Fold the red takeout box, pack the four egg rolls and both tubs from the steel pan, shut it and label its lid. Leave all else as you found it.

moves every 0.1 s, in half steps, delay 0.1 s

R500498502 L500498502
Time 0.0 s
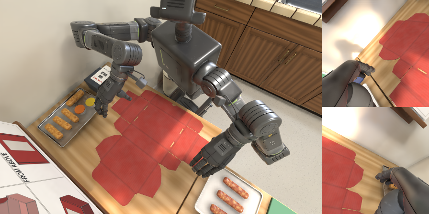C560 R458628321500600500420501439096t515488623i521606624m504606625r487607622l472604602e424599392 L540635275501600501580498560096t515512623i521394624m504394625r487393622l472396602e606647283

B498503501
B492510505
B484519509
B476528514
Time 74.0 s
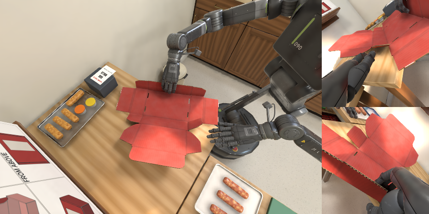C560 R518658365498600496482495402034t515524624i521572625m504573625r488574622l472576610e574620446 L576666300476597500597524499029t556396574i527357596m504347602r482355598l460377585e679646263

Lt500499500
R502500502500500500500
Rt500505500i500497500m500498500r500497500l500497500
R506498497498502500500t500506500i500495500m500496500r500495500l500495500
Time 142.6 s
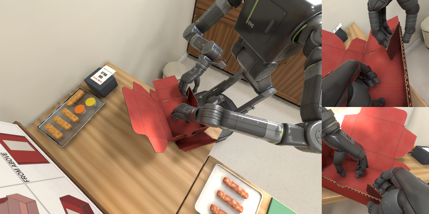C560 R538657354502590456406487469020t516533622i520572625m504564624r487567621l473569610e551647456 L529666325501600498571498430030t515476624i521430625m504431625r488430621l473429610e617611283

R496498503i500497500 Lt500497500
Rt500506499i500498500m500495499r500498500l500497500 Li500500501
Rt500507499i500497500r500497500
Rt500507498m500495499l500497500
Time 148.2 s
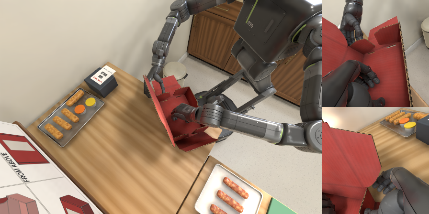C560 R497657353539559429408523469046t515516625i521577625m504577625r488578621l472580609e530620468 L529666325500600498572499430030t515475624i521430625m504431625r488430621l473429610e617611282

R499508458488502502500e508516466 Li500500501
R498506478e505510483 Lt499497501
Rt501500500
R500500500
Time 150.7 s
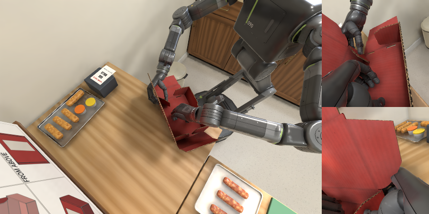C560 R500658345531554422406508468031t515515625i521560626m504560626r488558622l472555609e534627464 L529666325501600498572498430030t515475624i521430625m504431625r488430621l473429610e617611283

Rt501519497i499493497m500496498r500498499
Rt502530493i499487494m501493497r501496499
Rt503534490i499482492m501491496r501494498
Rt502522492i499484493m501492496r501493497 Li500499500
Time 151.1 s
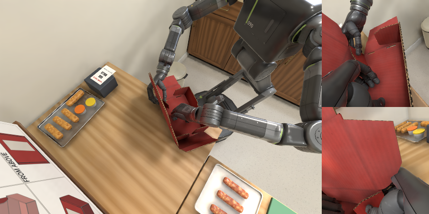C560 R500658344531554422406508468013t516529623i521556625m504557624r487557621l472555609e534627464 L529666325500600498571499430030t515476624i521431625m504431625r488430621l473429610e617611282

Rt501517494i499484494m500491497r501494497l500496500 Lt499498500
Rt501518494i498483494m500490497l500495500 Li499499500
R500500502t502518493
R504500499498500502500t502522491i494483493m500489496l501496500
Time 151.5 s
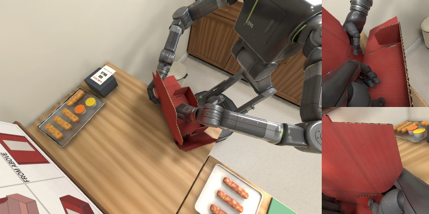C560 R500658344531554422406508468002t516534622i527549624m504552624r488553620l472552609e534627464 L529666325501600498571498430030t515475624i521431625m504431625r488430621l473429610e617611282

R506502499499500504500
R508504501499500506500
R508508501 Lt500498500i500499501
R506510501500500502500
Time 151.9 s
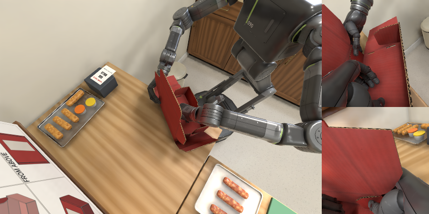C560 R500657344529554421405504468002t514535622i520551625m502552625r488553620l473549609e535629464 L529666325501600498571498430030t514476624i520431625m504431625r488430621l473429610e617611283

R506510501
hold
Rt504522491i500482491m503489494 Lt501498500i501498500
L504520499t501501500i501495500m500497500r500497500l500496500
R504512499 L506494499t501508500i501488500m500491500r500491500l500491500
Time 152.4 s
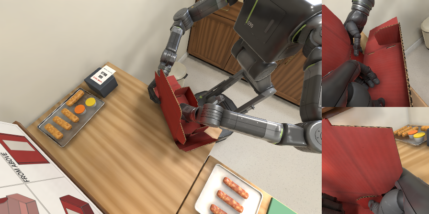C560 R500658344528554421405503468002t514535622i520551625m503552625r488553620l473549609e535629464 L529666325500600499571499430030t515476624i521431625m504431625r488430621l473429610e617611282

R502512500 L506460499t501516500i500480500m500486500r500487500l500487500
R502510500 L505410495502492502500t500521500i500477499m500484500r500486501l500484499
L508378490503486506500t500519500i500483499m500483500r500484500l500484497e519450480
Rr500498500 L510372488503482506500t499517500i500488500m500482500r500484500l500486495e523444480
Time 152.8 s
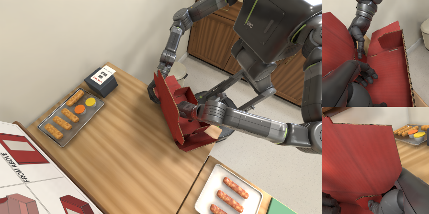C560 R500658344528554421405503468001t515534622i520550625m504551624r489552619l473549609e535629464 L530658324501600499573499431059t516489624i521412625m504417625r488418622l473414610e618608281

L515380481505474507500t500516499i500488500m500482500r500482500l500490495e533452482
L528406461512458510500r500488500l500493496
L544438440518444513500t500506499i500495499r500492500l499494497
Rr500497499 L554468426521436517500m500498500r500496499l499494497
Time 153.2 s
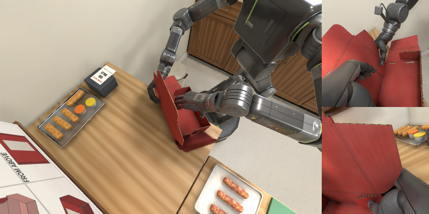C560 R500658344528554421405503468001t515534622i520550625m504551624r489552620l473549609e535629464 L533634319495600503585506448096t515510624i521396625m504396625r488397622l473402606e627598277

L557486419521434519500l499494497
L557494417521434517500
L555494421523436516500
L552498426523436516500
